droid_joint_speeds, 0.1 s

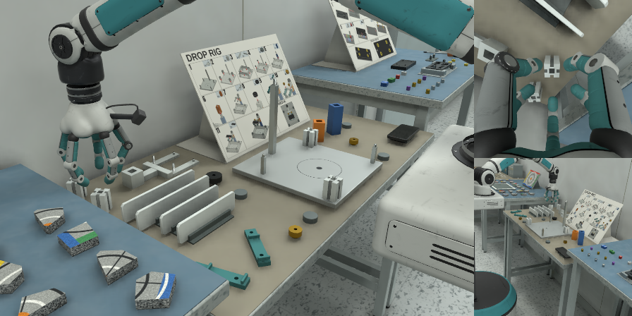R joints -19 56 61 0 63 -50, 718 226 94, 0 0 -100, 36 93 0, 60, tips 0 -38 146, 36 -12 147, 22 30 147, -22 31 146, -36 -12 146. Torso joints 626. Base. Camera 36 642 471, 56 -71 -42, -79 -62 0

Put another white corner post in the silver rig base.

[0.01, 0.16, -0.08, 0.00, -0.08, -0.01, 0.63, 0.000, 0.000, 0.000, 0.000, 0.000, 0.000, 0.000, 0.000, 0.000, 0.000, 0.000, 0.000, 0.000, 0.000, 0.000, 0.000, 0.000, 0.000, 0.00]
